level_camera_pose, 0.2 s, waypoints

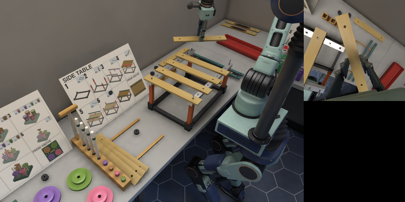R 272 622 1239, -1 99 14, -6 -14 99, 40. Base. Camera 880, 0 67 74, 100 0 0
R568655560499599514494486599040 B500500500

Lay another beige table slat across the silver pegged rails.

R573654548501600508524492597030
